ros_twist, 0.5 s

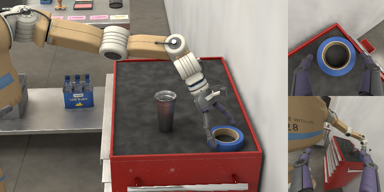R 336 -57 283, -44 88 -16, 81 47 35, 126, tips 0 -74 146, 0 74 147. L 596 582 35, 55 11 -83, 19 -98 0, 126, tips 0 73 146, 0 -71 147. Camera 1274 -491 880, -60 63 -50, 73 68 -1

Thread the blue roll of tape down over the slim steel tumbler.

right_twist: {linear: {x: 0.000, y: 0.000, z: 0.000}, angular: {x: 0.00, y: 0.00, z: 0.00}}
right_gripper: {position: 0.126}
right_thumb: {thumb_x: 0.000, thumb_y: 0.000, thumb_z: 0.000}
right_index: {index_x: 0.000, index_y: 0.000, index_z: 0.000}
left_twist: {linear: {x: 0.000, y: -0.001, z: -0.017}, angular: {x: 0.00, y: 0.00, z: 0.00}}
left_gripper: {position: 0.126}
left_thumb: {thumb_x: 0.000, thumb_y: -0.004, thumb_z: 0.002}
left_index: {index_x: 0.000, index_y: 0.004, index_z: 0.002}
